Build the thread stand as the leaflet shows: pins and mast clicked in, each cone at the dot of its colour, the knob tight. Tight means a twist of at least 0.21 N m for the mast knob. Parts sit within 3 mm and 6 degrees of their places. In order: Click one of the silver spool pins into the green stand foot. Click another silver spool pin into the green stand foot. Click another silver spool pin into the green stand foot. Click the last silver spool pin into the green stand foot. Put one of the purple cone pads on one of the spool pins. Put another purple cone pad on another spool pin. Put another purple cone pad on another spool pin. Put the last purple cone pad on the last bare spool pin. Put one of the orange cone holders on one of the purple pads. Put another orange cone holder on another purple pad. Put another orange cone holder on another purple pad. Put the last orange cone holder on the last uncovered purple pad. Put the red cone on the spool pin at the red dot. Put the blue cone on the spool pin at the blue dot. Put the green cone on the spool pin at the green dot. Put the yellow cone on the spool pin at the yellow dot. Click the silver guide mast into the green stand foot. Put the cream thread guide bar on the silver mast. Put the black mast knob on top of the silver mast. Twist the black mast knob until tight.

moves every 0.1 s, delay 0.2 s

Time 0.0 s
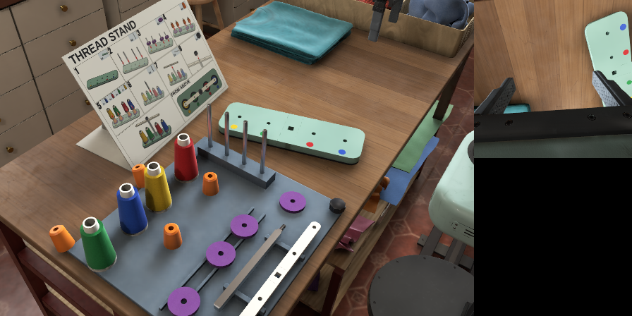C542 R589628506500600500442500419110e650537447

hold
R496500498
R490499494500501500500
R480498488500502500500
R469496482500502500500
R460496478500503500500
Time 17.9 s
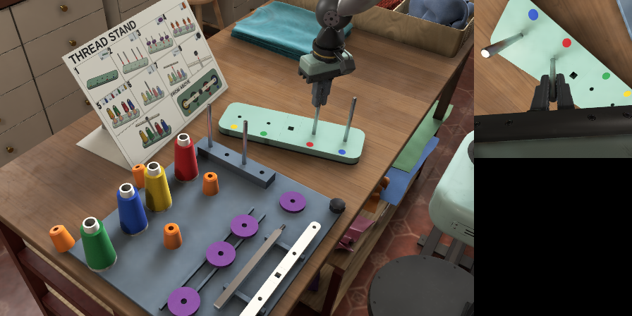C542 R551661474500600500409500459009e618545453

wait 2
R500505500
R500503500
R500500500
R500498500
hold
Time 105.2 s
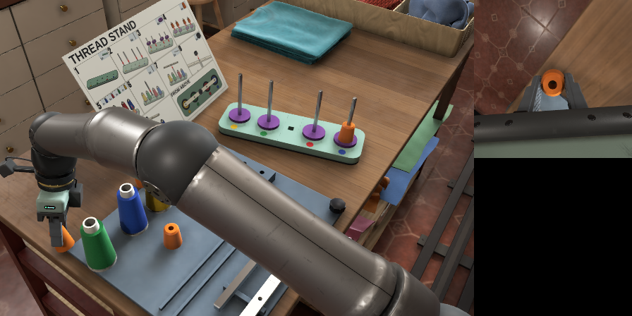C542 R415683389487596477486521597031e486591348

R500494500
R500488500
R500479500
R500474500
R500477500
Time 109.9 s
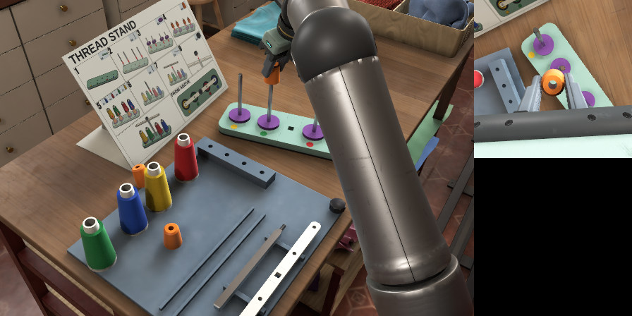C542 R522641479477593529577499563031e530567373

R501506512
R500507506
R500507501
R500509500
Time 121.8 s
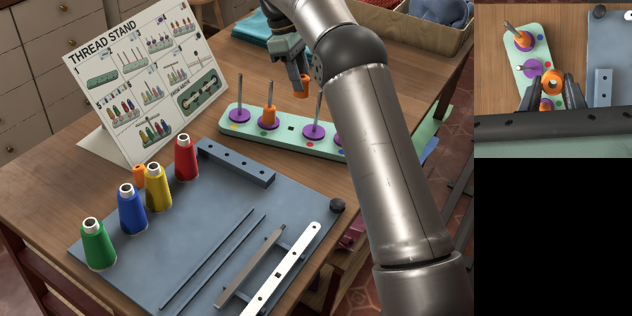C542 R539640465534592482453500412031e541581388

R503500505500497500500
hold
hold
R505500502
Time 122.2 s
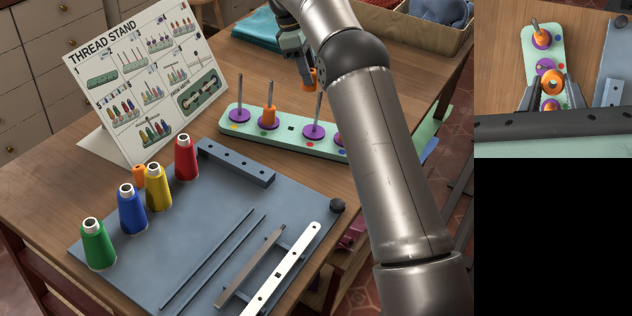C542 R544641471536592486465500406031e542583391

R511500505
R517501507
R519502508
R513505506
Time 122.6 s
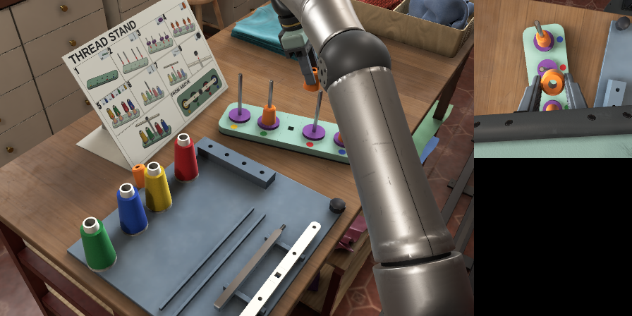C542 R546640472536592486465500406031e543584391

R506508503
R502509500
R501509500
R500510500
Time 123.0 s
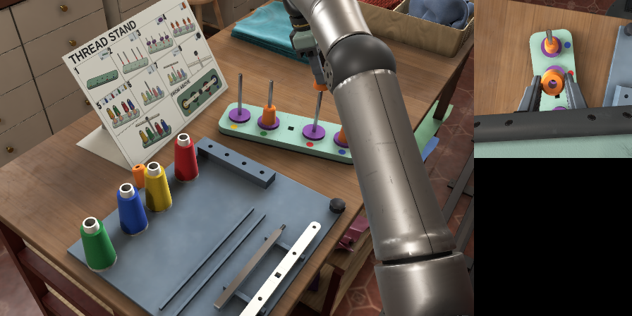C542 R552643474536592486465500406031e546586393

R499514500
R499519500
R500523500
R500531500
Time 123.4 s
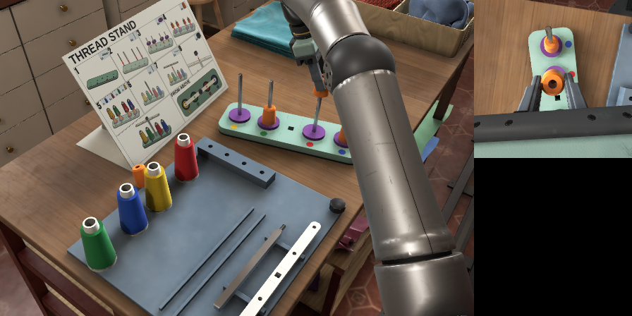C542 R552648474536592486465500406031e546587393

R500537500
R500539500
R500535500
R500528501
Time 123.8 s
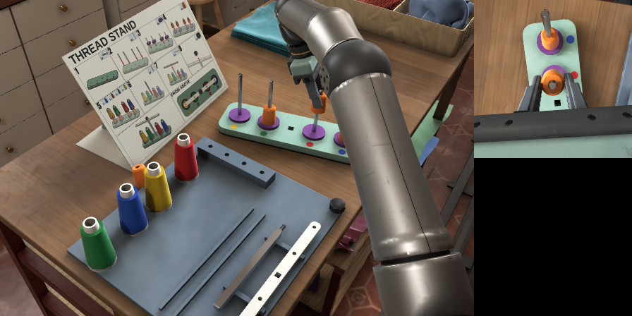C542 R552661474536592486465500406031e545589395

R500520501
R500513500
R500508500
R500504500
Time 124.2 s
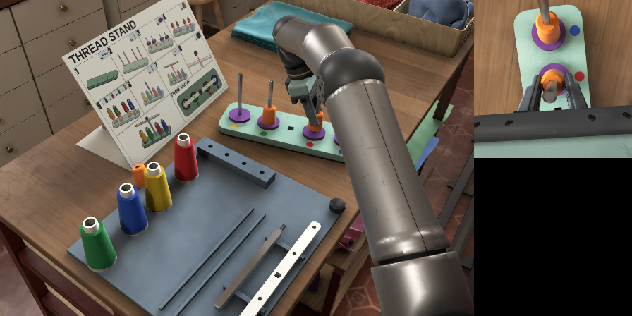C542 R552673474536592486465500406031e544594397

hold
hold
R500500500
hold
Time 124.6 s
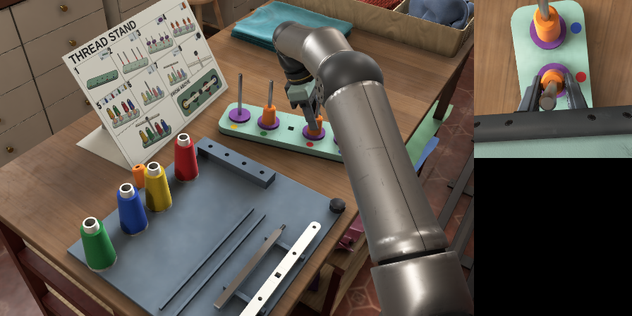C542 R552676474536592486465500406031e544595397

hold
R500500500500500500521
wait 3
R500497500
R500490500
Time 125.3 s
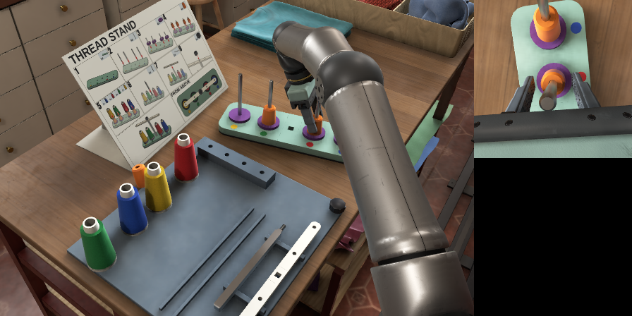C542 R552676474536592486465500406052e544595397

R499478499500499500500
R497465499500498500500
R494456498499497500500
R490451497499496500500
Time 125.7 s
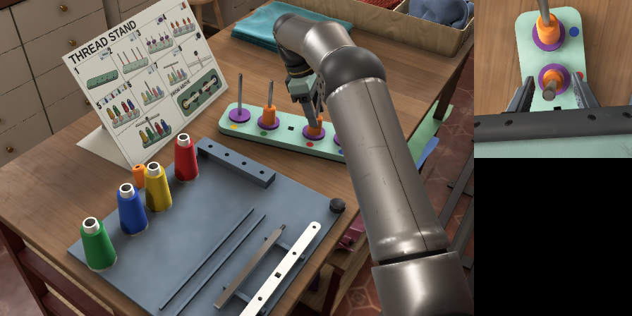C542 R551669474536592487466500406052e544593396

R486455495499494500500
R482463493498492500500
R475476491497490500500
R468490489497487500500
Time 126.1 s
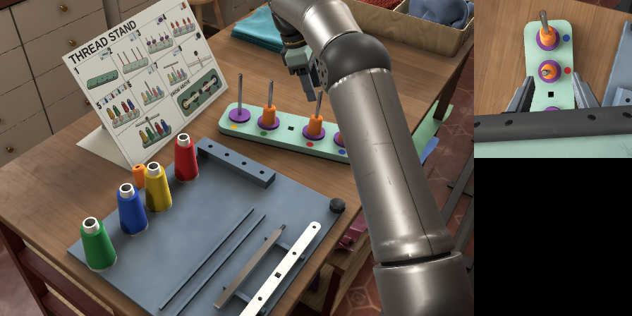C542 R547649472537592489473499404052e543585392

R463499487497485500500
R460503487496483500500
R458505486496482499500
R458506486496482499500
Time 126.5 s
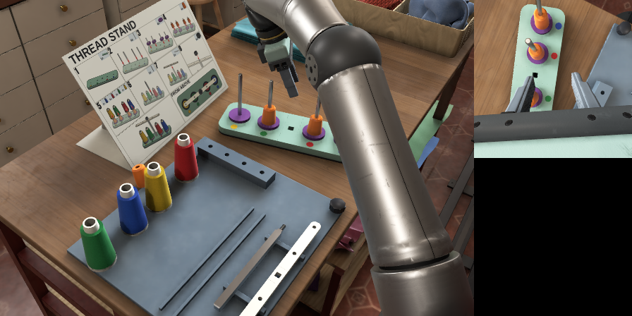C542 R532645467539592492493494400052e538580387

R458504485496483499500
R458505486496483499500
R458505486497482499500
R458505486497482499500
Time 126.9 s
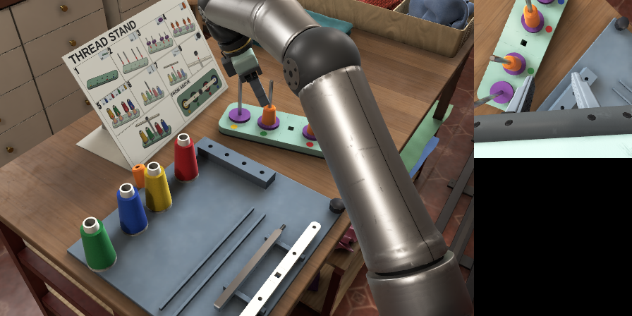C542 R514647460542591498520488403052e530578382

R458505486497482498500
R458506486496482497500
R458505486497482497500
R458505486497483498500
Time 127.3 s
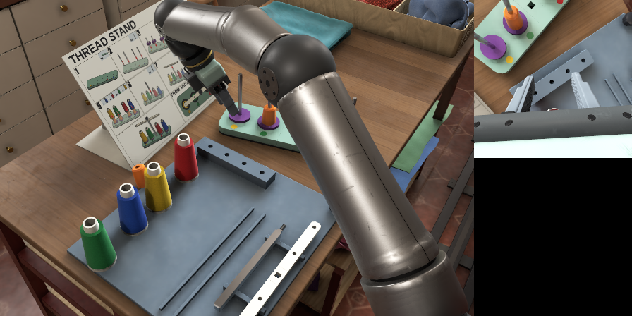C542 R495650454545589505546482413052e521579378

R458505486497483498500
R457505486498482497500
R457506486498482497500
R458506487498482497500
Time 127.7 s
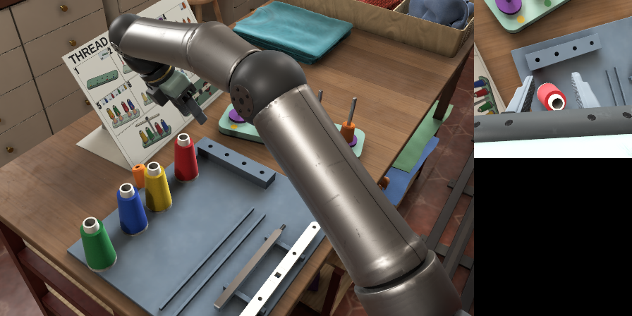C542 R477652447546588513566476429052e512583375

R459512487499483497500
R459521487499483497500
R463528488499484497500
R467531490499486497500
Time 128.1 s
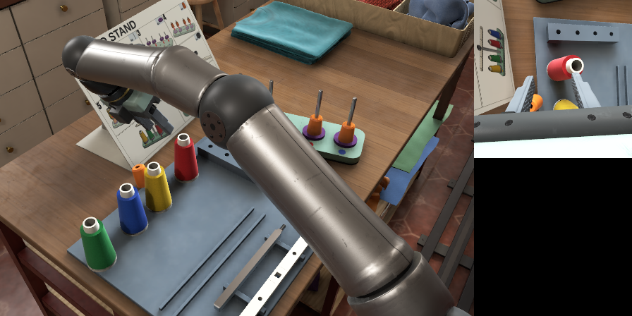C542 R459656440545586524581471449052e502589371

R474527492500489498500
R483520495500493499500
R491510497500496499500
hold
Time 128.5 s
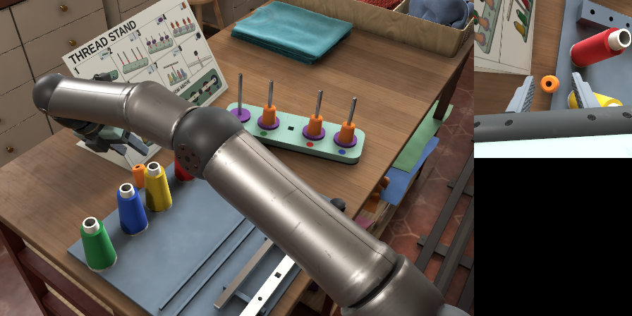C542 R446668436543585531588467466052e494600367

hold
hold
hold
R502505500
